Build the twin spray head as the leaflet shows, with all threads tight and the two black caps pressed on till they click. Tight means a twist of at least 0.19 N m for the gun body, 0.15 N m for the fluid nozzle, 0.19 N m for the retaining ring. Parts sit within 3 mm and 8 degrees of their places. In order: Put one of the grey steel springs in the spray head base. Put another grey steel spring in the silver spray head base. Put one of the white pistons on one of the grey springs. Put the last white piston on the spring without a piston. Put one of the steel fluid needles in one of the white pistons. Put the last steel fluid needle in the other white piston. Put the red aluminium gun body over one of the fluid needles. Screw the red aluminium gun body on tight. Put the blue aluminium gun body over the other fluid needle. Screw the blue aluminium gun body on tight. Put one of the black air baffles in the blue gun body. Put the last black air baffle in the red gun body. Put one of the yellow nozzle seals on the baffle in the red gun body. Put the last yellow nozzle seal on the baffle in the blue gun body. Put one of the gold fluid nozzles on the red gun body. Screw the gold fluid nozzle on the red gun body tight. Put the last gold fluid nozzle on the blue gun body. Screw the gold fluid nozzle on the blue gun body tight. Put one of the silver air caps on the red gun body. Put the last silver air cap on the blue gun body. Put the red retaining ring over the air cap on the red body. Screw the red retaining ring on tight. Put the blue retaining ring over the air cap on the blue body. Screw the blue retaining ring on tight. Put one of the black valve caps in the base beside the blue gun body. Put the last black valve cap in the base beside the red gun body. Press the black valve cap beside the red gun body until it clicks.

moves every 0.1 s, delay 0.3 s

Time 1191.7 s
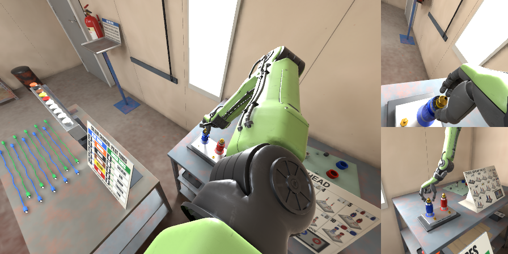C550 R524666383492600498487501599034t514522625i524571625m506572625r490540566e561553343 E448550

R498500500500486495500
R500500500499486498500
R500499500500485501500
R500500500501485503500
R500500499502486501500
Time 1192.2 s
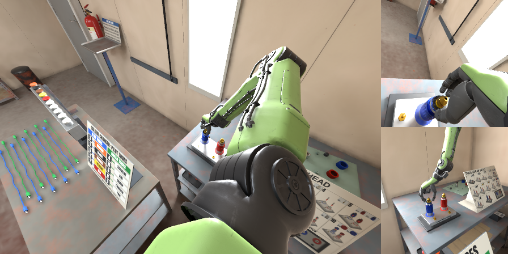C550 R524666383499600498475501597035t514522625i524572625m506572625r490540566e562554343 E448550

R500501499501486498500
R498501500501485497500
R498501501500485499500
R499500501499486501500
R501499500499486502500
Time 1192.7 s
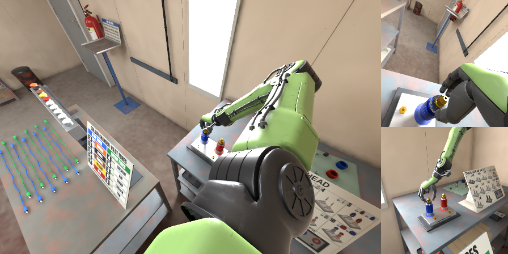C550 R523667383500600499448501586035t514522625i524572625m506572625r490540566e572559337 E448550

R501499499501486501500
R501499499503486500500
R500499499504486499500
R500499499504486498500
R499500499505485497500
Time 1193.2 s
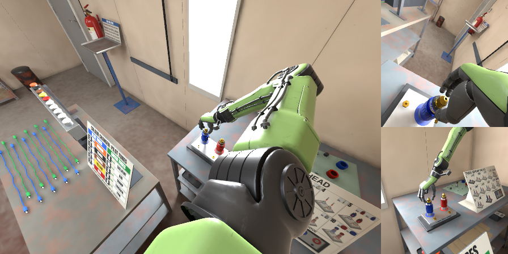C550 R523667383500600499428501569035t514522625i524572625m506572625r490540566e574561335 E448550

R499500499504488498500
hold
hold
hold
Rt501510500i500491500m500492500
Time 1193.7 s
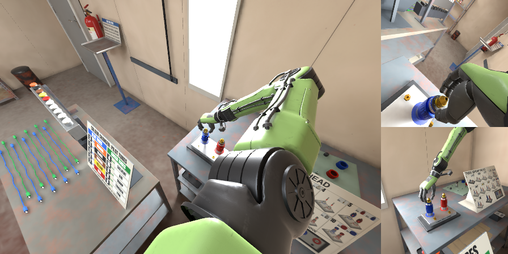C550 R523666383503600507413499549035t514522625i524572625m506572625r490540566e575562334 E448550

Rt501513500i500488500m500488500
Rt500506500i500491500m500491500
Rt500508498i499496499m500497499r500500499
Rt501520493i498491497m499493496r500500497
Rt503530488i498487495m499488494
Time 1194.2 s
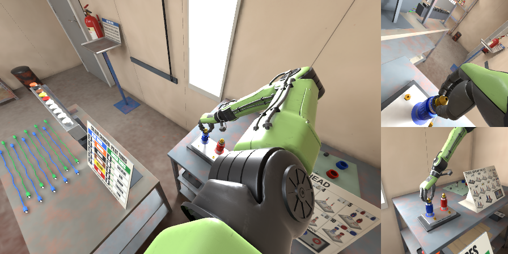C550 R523666383503600508413499548017t515530625i524562626m506563625r490540566e575562334 E448550

Rt503528488i498487495m499488495r500500497
Rr500500497
R500500501499503500500
R500501501497510501500r500500497
R499501502495515502500t502524490m501491496
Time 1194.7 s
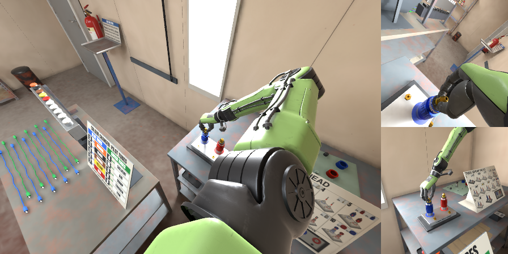C550 R523666383502600507413498548005t516537623i524557624m505558623r490540562e575562335 E448550

R499501502494516502500t502523490r500501497
R498501501495516501500t503521492i497490497m501493497
R497502500497516500500t503518493i497490497m501494498r500501498
R497502499499517500500t504515495i497492498m501497499r500501498
R497502498500517499500t505513496i498493498m501499500
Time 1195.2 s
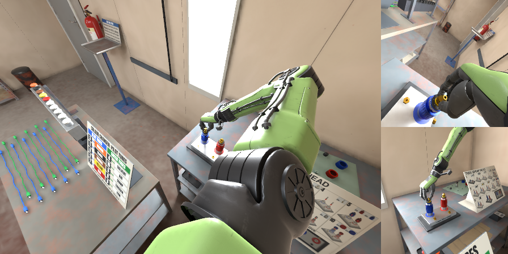C550 R523666383501600500424500565003t514539623i524559624m505556623r490541558e574561335 E448550

R497502497500516500500t507506499i499496499m500501501r500501499
R498501498499516502500t508496502i499500500m500504502
R498501498498516502500t508496503r500499504
R499500499498517500500r500498506
R499500499499517499500t505504500i500499500r500498506
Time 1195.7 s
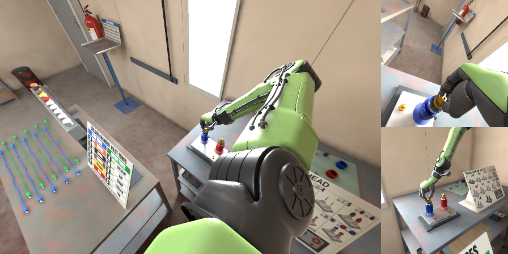C550 R523666383501600500446501584003t506539622i524558625m506556624r490543556e571559337 E448550

R499501500500517500500t503505499m500499500
R500502500500516502500r500500502
R501501500499516506500
R502501500499513506500t502503499
Rr500500501
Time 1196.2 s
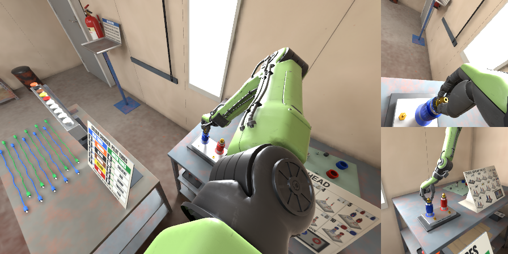C550 R523666383499600498474501596011t513533625i524559625m506560625r490540562e563554343 E448550

hold
R500501500500500500500t501504499m501498499
Rt502506498i499498499m501497499r500500499
Rt502506499r500500498
Rt502507499i499498499
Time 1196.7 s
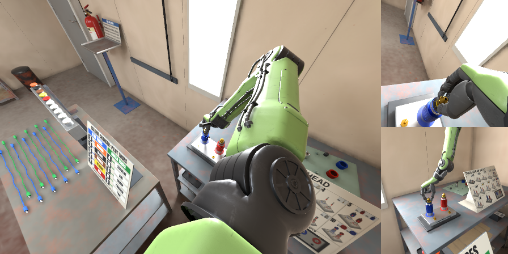C550 R523666383492600498488501599011t514533625i524559625m506560625r490541564e560553344 E448550

Rt501509498i499496499m500496498r500501498
Rr500500497
Rm500495498r500500497
Rt500509498r500501497
Rt499505499i499499500m500497500r500500501
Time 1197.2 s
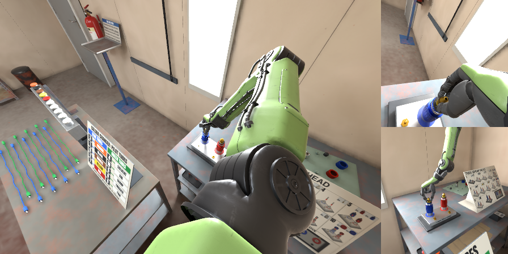C550 R523666383492600498487501599010t515534625i524558625m506561625r490541561e561553344 E448550

Rt499500500i500501500m500499500r500499503
Rt499496500i500504500m500504500r500499505
Rt499488500i500511500m500511500r500500504
Rt499488499i500512500r500500504
hold
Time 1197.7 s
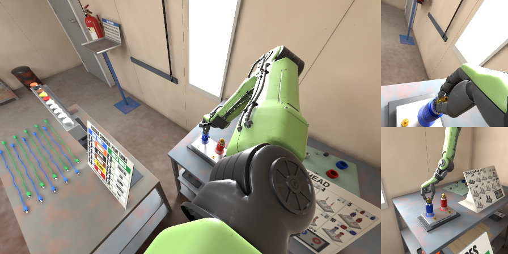C550 R523666383492600498487501599009t517535625i524558625m506561625r490541560e561553344 E448550

R499499500500500500500t499496500
Ri500502500
hold
hold
Rt500501500
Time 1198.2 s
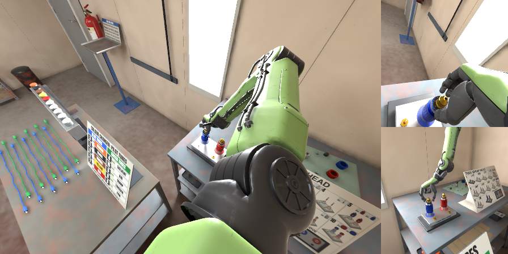C550 R523666383492600498488501599035t515521624i524571625m506572625r490540565e561553343 E448550

hold
R500500500500495497500
R499500500501489494500
R499500500500485493500
R499499499499484496500
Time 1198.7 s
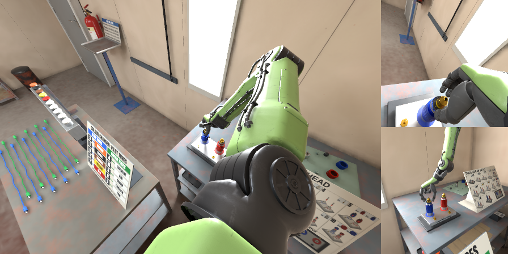C550 R523666383493600498487501599035t515522624i524572625m506572625r490540565e561553343 E448550

R500499499500484499500
R501499499501484502500
R501501500502484502500
R500501500502483499500
R499501501501483498500
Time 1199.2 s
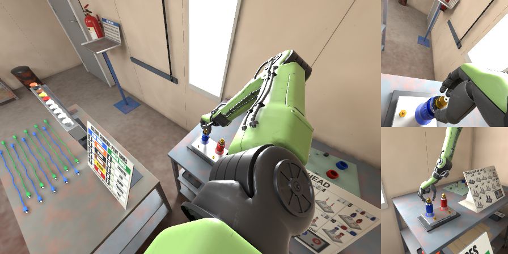C550 R524666382501600498461502592035t515522624i524572625m506572625r490540566e565555341 E448550

R498500501499484500500
R499500500499484501500
R501499499500484501500
R501499499502484500500
R500499499504484499500
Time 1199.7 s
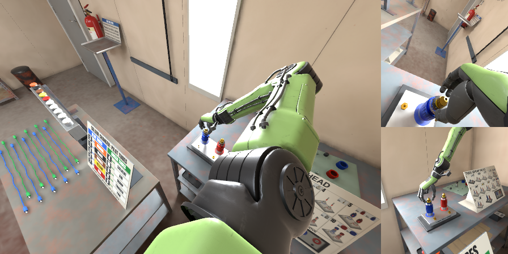C550 R523667383501600499436502577035t515522624i524572625m506572625r490540566e573560336 E448550

R499499499505484498500
R499499499506484498500
R500500499504489498500
R501500499502495499500
hold
